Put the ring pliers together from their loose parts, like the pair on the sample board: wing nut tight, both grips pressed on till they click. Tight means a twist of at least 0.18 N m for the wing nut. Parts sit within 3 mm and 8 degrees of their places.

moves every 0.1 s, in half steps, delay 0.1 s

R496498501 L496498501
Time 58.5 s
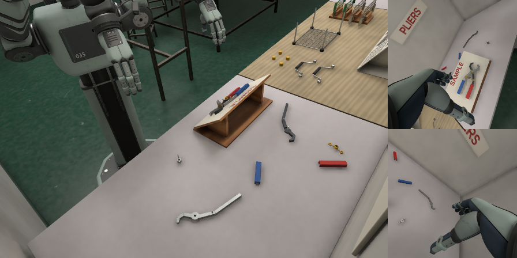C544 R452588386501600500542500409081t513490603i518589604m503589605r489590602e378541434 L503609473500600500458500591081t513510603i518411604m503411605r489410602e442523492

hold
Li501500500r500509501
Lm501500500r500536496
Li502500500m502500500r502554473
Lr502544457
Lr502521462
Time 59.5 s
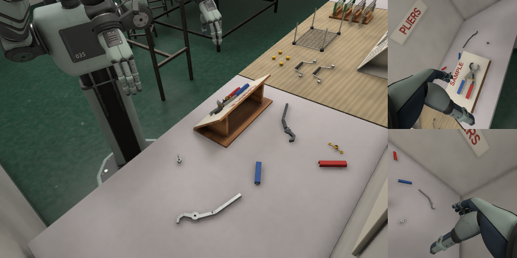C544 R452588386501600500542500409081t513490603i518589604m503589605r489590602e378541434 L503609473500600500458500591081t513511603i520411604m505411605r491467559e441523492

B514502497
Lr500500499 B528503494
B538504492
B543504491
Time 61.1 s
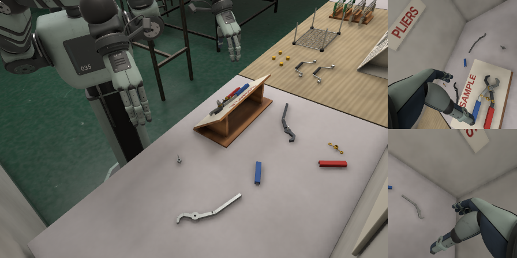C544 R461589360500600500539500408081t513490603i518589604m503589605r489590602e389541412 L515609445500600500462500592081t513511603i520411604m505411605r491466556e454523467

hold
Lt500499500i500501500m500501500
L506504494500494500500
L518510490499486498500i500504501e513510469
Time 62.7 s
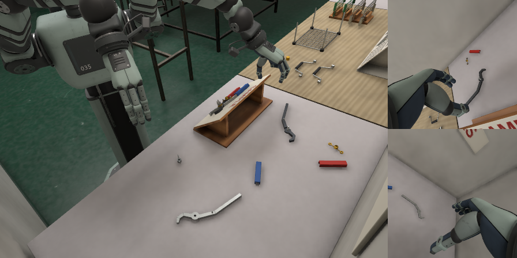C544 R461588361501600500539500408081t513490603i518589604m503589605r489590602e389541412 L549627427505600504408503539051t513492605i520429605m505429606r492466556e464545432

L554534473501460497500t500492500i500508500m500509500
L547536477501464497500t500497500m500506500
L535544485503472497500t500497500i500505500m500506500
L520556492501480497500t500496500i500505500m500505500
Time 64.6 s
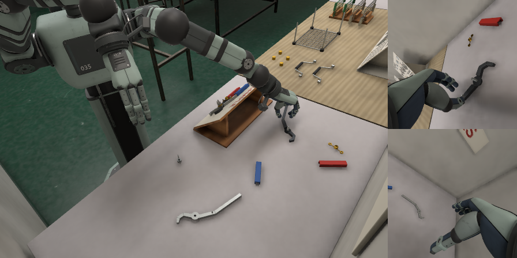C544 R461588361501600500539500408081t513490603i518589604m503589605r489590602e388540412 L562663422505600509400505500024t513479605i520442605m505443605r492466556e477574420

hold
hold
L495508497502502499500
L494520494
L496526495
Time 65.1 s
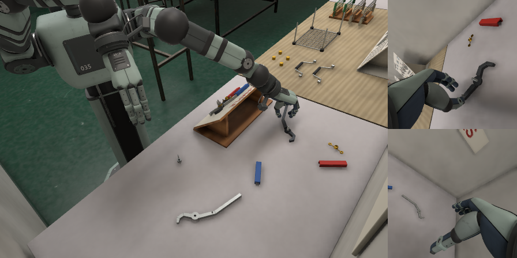C544 R461588361501600500539500408081t513490603i518589604m503589605r489590602e388540412 L561663422505599509400505501024t513479605i520442606m505443605r492466556e476574420

L497524499
L496518501
L496512501
hold
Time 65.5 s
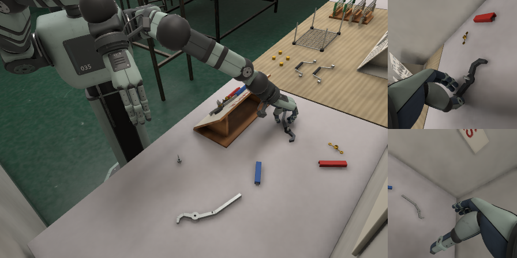C544 R461588361500600500539500408081t513490603i518589604m503589605r489590602e388540412 L561668421505599509400505501024t513479605i520442606m505443605r492466556e477578419

hold
Lt500498500i500502500m500502500
Lt500495500i500506500m500505500
Lm500505500
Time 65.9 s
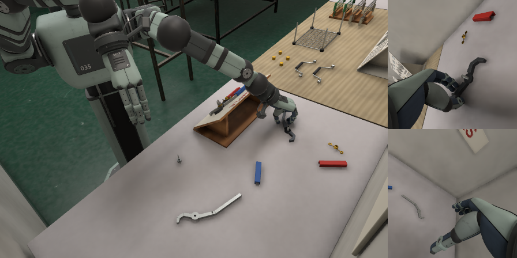C544 R461588361501600500539500408081t513490603i518589604m503589605r489590602e388540412 L561669421505599509400505501023t512479605i520443606m505444605r492466556e477578419

L499500503t500494500i500506500m500505500
Lt500495500i500506500m500505500
Lt500494500i500505500m500505500
Lt501494500
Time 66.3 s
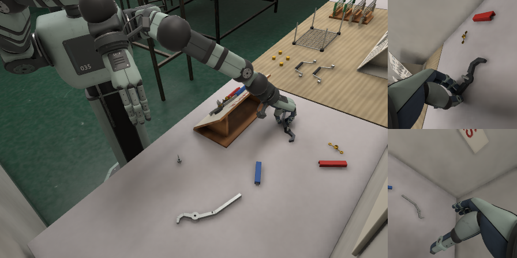C544 R461588361501600500539500408081t513490603i518589604m503589605r489590602e388540412 L561669421505599509400505501010t512473605i520451606m505450606r492466556e477578420

Lt501495499i499502499m500501499r500500499
Lt502490496i499505498m500503498r500500498
Lt502487495i498506497m500505497r500500497
Lt502489496
L498498501t502486495i499507497m499506497r500500498
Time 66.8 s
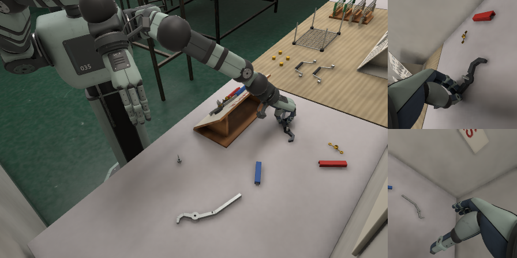C544 R461588361501600500539500408081t513490603i518589604m503589605r489590602e389541412 L561669421505599509400505501005t512470604i520452605m505452605r492466553e477578420

L498496501r500500498
L498494501t502485494i499509497m499507497r500500498
L498492501r500500498
L498484501
L496476501r500500498
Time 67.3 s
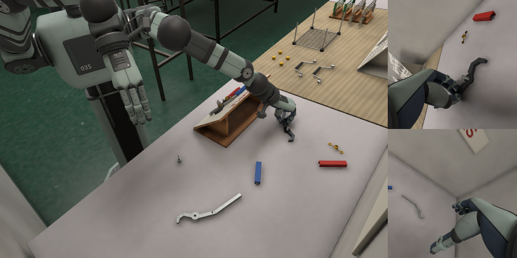C544 R461588361500600500539500408081t513490603i518589604m503589605r489590602e388540412 L561669421505599509400505501005t512470604i521453605m504452605r492466551e477578420

L496460501
L496446501
L498452501r500499499e488478502
L498466501
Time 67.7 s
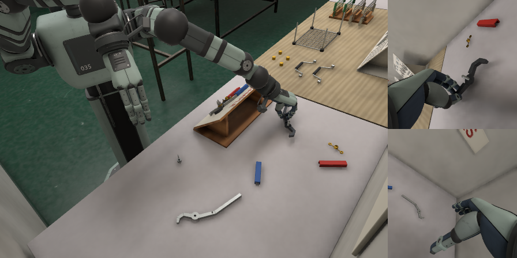C544 R461588361500600500539500408081t513490603i518589604m503589605r489590602e388540412 L561661421505599509400505501005t512469604i521453605m504452605r492466549e476573420

L496482501
Lr500499499
hold
hold
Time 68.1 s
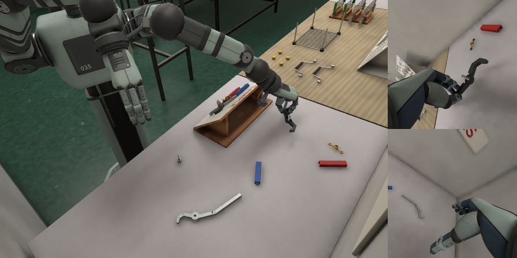C544 R461588361500600500539500408081t513490603i518589604m503589605r489590602e388540412 L561657421505599510400505501005t512469604i521453605m504452605r492465548e474571420

Le511490509
L499498503e526472523
Le539460536
L496498501e542460541
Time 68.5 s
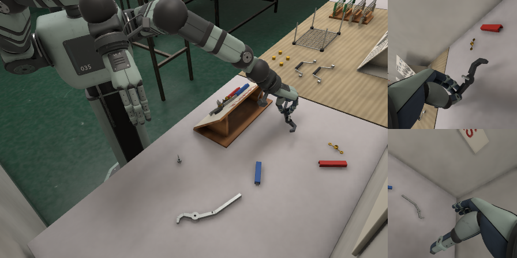C544 R461588361501600500539500408081t513490603i518589604m503589605r489590602e388541412 L561657421505599509400505501005t512469604i521453605m504452605r492465547e476568423

Le543466545
Le547472548
L496498499e550480552
L496498499500502500500e552486553
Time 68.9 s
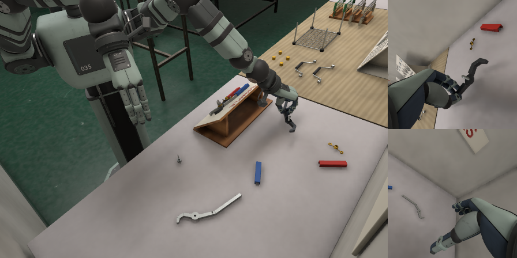C544 R461588361501600500539500408081t513490603i518589604m503589605r489590602e388541412 L561657421505599509400505501005t512469604i521453605m504452605r492465547e486559432

Le552494553
Le552502553
Le550512553
L495496497e545516551
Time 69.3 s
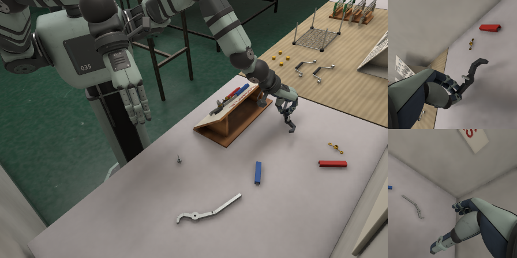C544 R461588361501600500539500408081t513490603i518589604m503589605r489590602e388540412 L561657421505599509400505501005t512469604i521453605m504452605r492465547e496557444

L481488491500504500500e525504532
L463474482500510500500
L435456466500518500500t501486495i497509496m500508496r500499499
L412440452500522500500
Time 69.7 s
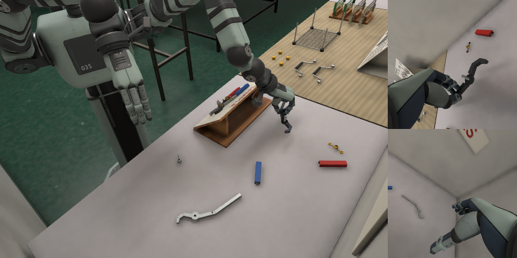C544 R461588361500600500539500408081t513490603i518589604m503589605r489590602e388540411 L556654419506599509400505506005t512469604i521453605m504452605r492465547e501556452

L401432445500526500500
L399434446500528500500
L399440444500528500500
L398446442500526500500
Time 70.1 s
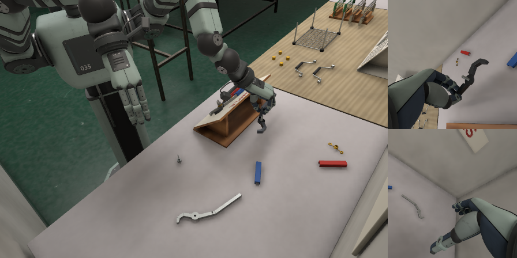C544 R461588361501600500539500408081t513490603i518589604m503589605r489590602e388540412 L535641406508599507404505526005t511470604i519453605m505452605r492464547e491544452

L396456442500528500500
L394466441500528500500
L391480440500528500500
L388490436500530500500e455498470
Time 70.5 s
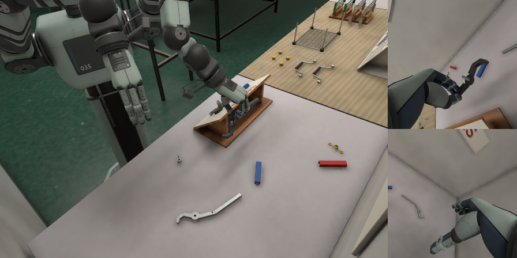C544 R461588361500600500539500408081t513490603i518589604m503589605r489590602e389541412 L513632393509599506411506545005t511470604i519453605m505452605r492464547e478537450

L388502436501532502500
L388512436501530502500
L393522439500528500500
L404530446500526500500
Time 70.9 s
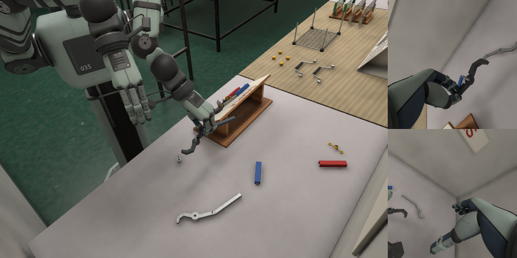C544 R461588361500600500539500408081t513490603i518589604m503589605r489590602e389541412 L489634379510599504423505564005t511470604i519453605m505452605r492464547e468537443

L426544458498520501500
L449558472498514501500
L472572486500508500500
L489580497500504500500
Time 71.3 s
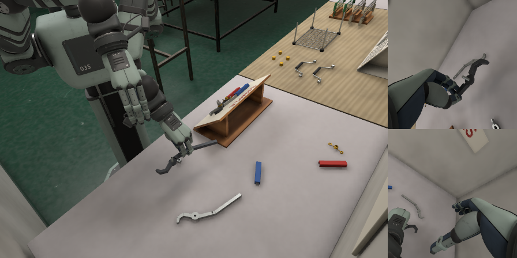C544 R461588361501600500539500408081t513490603i518589604m503589605r489590602e389541412 L475645371510599503433505574005t511470604i519453605m505452605r492464547e460544433

L496578501
L499570503
L499560503
L499550503e516548476
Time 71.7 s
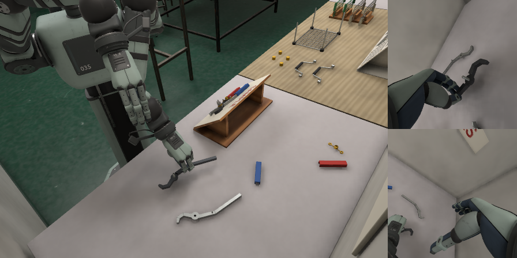C544 R461588361501600500539500408081t513490603i518589604m503589605r489590602e389541412 L475662371510599503433505574005t511470604i519453605m505452605r492464547e459555424

L499534503
L499522503
hold
hold
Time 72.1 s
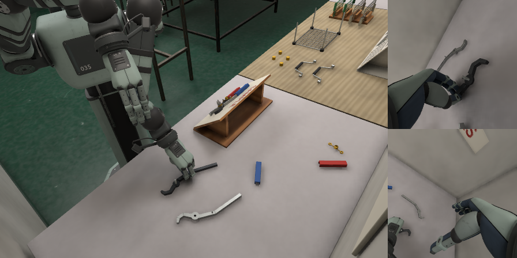C544 R461588361501600500539500408081t513490603i518589604m503589605r489590602e389541412 L475669371510599502433505574005t511470604i519454605m505453605r492464547e461562420

L499502503i499507498
hold
Lt502488496i500506498m500506497
Lt501495499i500502499m500502499
Lt500501500i500500499m500499500
Li499499500
Lt500501500m500499500
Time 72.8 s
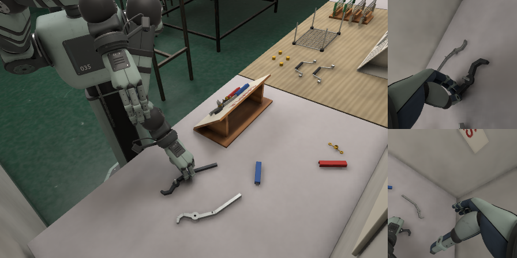C544 R461588361501600500539500408081t513490603i518589604m503589605r489590602e389541412 L475669371510599502433505574006t511471604i520453605m505452605r492464547e461562420

Lt500501500i499499500
Lt500503500i500497500m500498500
Lt501508500i500492500m500493500r500501502
Lt501511500i501490500m500492500r500501504
Lt502511501i501489500r500501505
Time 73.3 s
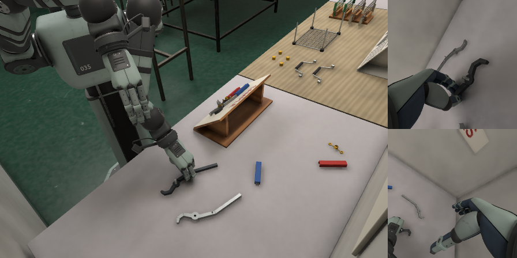C544 R461588361501600500539500408081t513490603i518589604m503589605r489590602e389541412 L475669371510599502433505574014t511474603i519447605m505447605r492464548e461562420

Lt502510501i501493500r500501505
Lt502508501i501499500r500501504
Lt502507501i500503500r500501504
L497492503
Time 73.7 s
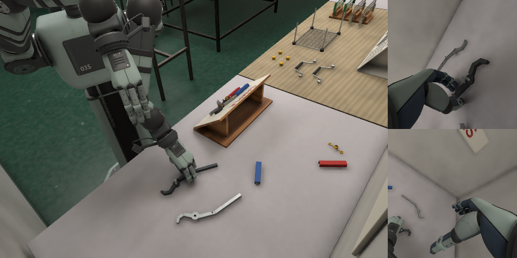C544 R461588361501600500539500408081t513490603i518589604m503589605r489590602e389541412 L475669371510599502433505574027t512480604i520440605m505442605r492466553e461562420

L496482501t502505501
L499462498500502500500t500499500
L504448492498506501500t499495500
L516452472497514503500
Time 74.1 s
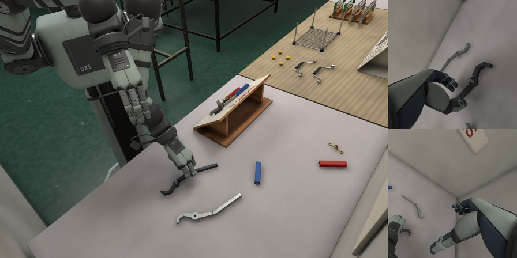C544 R461588361501600500539500408081t513490603i518589604m503589605r489590602e389541412 L475663370510599502434505575029t514484605i520442605m505442605r492466555e461559422

L528464447497524503500t499496500
L537476430497532505500
L543484422498536507500t500499500
L544494419498538507500
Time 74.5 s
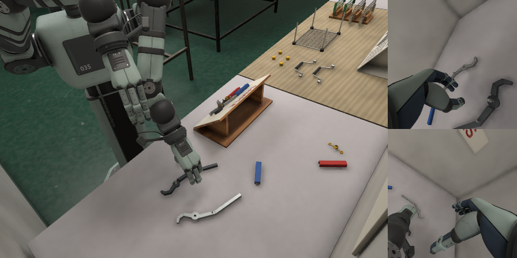C544 R461588361501600500539500408081t513490603i518589604m503589605r489590602e389541412 L481656358507600499449505586025t512479604i520443605m505442605r492466555e468556426

L542502420495538506500
L538514427495536506500
L532520435498532507500
L521526460499520504500
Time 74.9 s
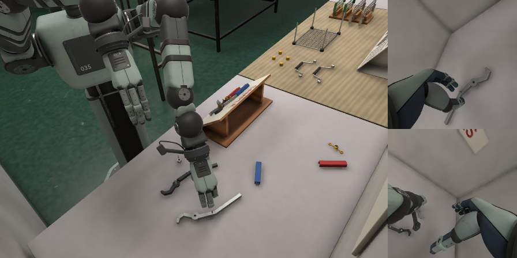C544 R461588361501600500539500408081t513490603i518589604m503589605r489590602e389541412 L491658341502600496474505596025t512479604i520443605m505442605r492466555e477565424

L506528486
L498518501
L494506502
hold
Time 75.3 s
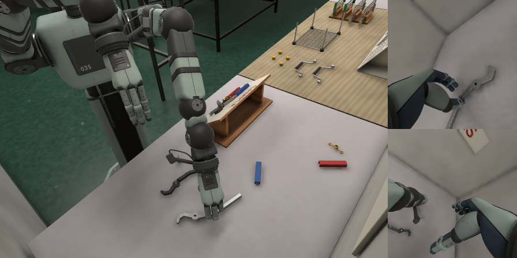C544 R461588361500600500539500408081t513490603i518589604m503589605r489590602e389541412 L493663337501600495479505598025t512479604i520443605m505442605r492466555e479574422

hold
L499504503
L499510503
L501518502
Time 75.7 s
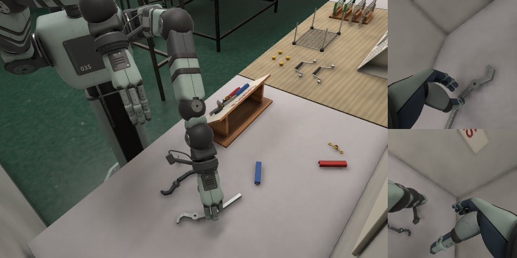C544 R461588361501600500539500408081t513490603i518589604m503589605r489590602e389541412 L493664337501600495479505598025t512479604i520443605m505442605r492466555e479574421

L498522501
L496520501500498500500
L498510501
L499504503
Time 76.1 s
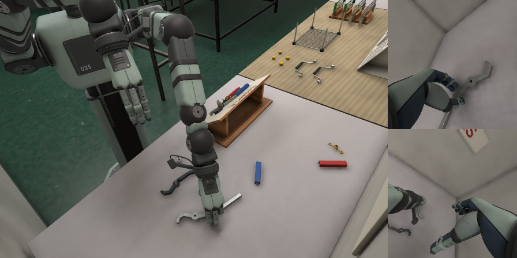C544 R461588361500600500539500408081t513490603i518589604m503589605r489590602e389541412 L493668337501600495478505597025t512479604i520443605m505442605r492466555e479578421

hold
Lt500498500m500501500
Lt500495500i500504500m500504500
hold
Lt500495500i500504500m500504500
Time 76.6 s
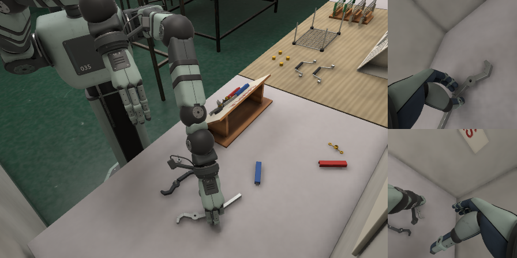C544 R461588361501600500539500408081t513490603i518589604m503589605r489590602e389541412 L493668337501600495478505597023t513478605i520443605m505443605r492466555e479578420

Lt500495500i500504500m500504500
Lt500495500i500504500m500504500
Lt500494499i500504500m500504500
Lt500494499i500504500m500504500
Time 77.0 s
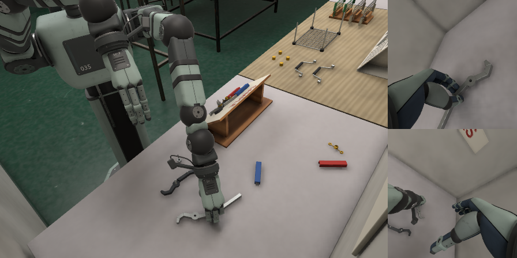C544 R461588361501600500539500408081t513490603i518589604m503589605r489590602e389541412 L493668337501600495478505597013t513474605i520449605m505449605r492466555e479578420

Lt500497499i501500500m501500500
Lt500492498i500502499m500502499r500500499
Lt501486495i499505498m500505497r500500497
Lt502484494i498507498m499507497
hold
Li499508497m500507497r500500498
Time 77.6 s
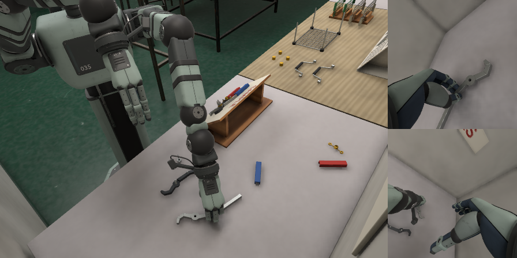C544 R461588361500600500539500408081t513490603i518589604m503589605r489590602e389541412 L493668337501600495478505597005t513469604i520451605m505451605r492466553e479578420

L496496501r500500498
L496494501r500500498
L496492501r500500498
L498486501
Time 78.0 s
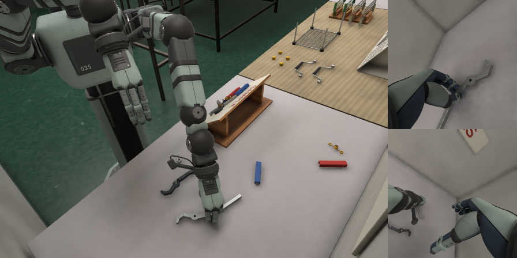C544 R461588361500600500539500408081t513490603i518589604m503589605r489590602e389541412 L493668337501600495478505597005t513469604i520452605m506451605r492466551e479578420

L499478503r500500498
L499462503
L498448501
L496454501r500499499
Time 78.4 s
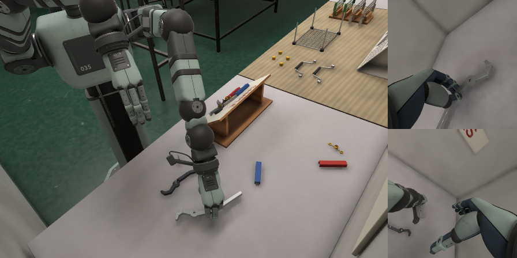C544 R461588361500600500539500408081t513490603i518589604m503589605r489590602e389541412 L493663337501600495478505597005t513469604i520452605m506451605r492466549e479575421

L497468503
L499482503
hold
Lr500499499
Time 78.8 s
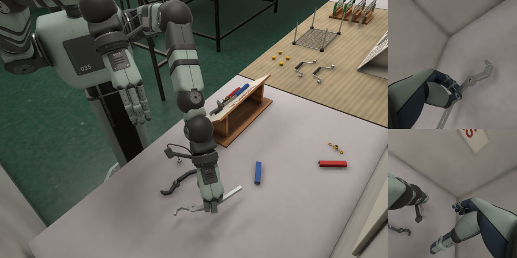C544 R461588361501600500539500408081t513490603i518589604m503589605r489590602e389541412 L493657337501600495478505597005t513469604i520452605m506451605r492465548e479570423

hold
L495498506
L486494521499506498500
L473490540499512498500
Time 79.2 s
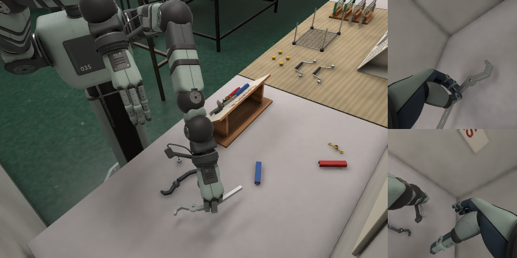C544 R461588361500600500539500408081t513490603i518589604m503589605r489590602e389541412 L493657338501600495479505598005t513469604i520452605m506451605r492464547e479570423

L456490568500522500500
L443494591501528502500
L440506596501530502500
L447518584500528500500
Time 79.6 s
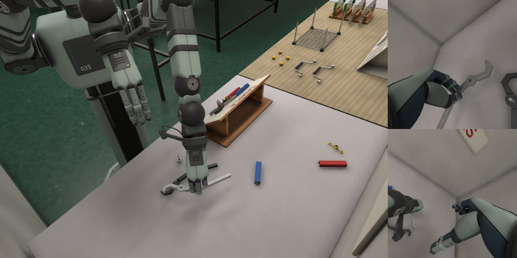C544 R461588361500600500539500408081t513490603i518589604m503589605r489590602e389541412 L483656353500600495495505600005t513469604i520452605m506451605r492464547e481559429

L465526551500518500500
L485526519
L495518506e511518495
hold
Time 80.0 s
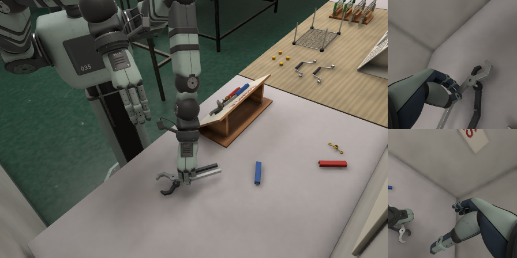C544 R461588361501600500539500408081t513490603i518589604m503589605r489590602e389541412 L477662362500600494506506600005t513469604i520452605m506451605r492464547e483558432

hold
hold
hold
hold
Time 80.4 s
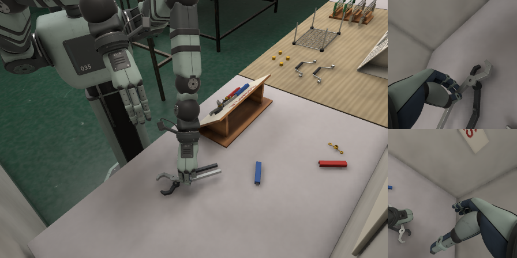C544 R461588361500600500539500408081t513490603i518589604m503589605r489590602e389541412 L477662362500600495506505600005t513469604i520452605m506451605r492464547e484558432

L499500498504502501500
L501504497506502500500
L503510497504502499500
L501518497502502499500
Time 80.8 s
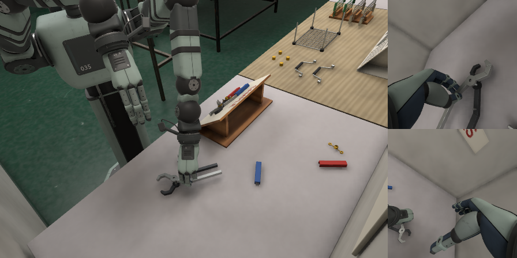C544 R461588361501600500539500408081t513490603i518589604m503589605r489590602e389541412 L478663362500600497507503600005t513469604i520452605m506451605r492464547e484559431

L498520501
L497520503
L498514501
L498508501
